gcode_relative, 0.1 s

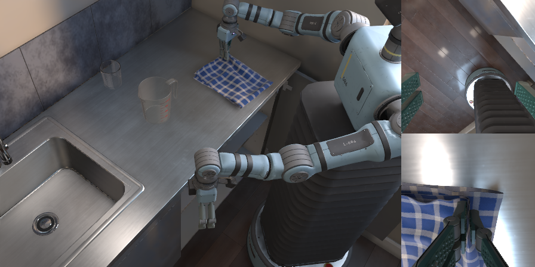R 357 -535 948, 1 3 -100, -74 -67 -3, 3. L 553 212 1013, 0 0 -100, 0 -100 0, 120. Camera 675 782 2090, -11 -61 -78, -99 13 4

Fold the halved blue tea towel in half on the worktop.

T1 G91 G1 X-3.8 Y-3.3 Z1.6 A2.5 B-2.8 C-0.6 S5.7
T2 G91 G1 X0.1 Y0.0 Z0.0
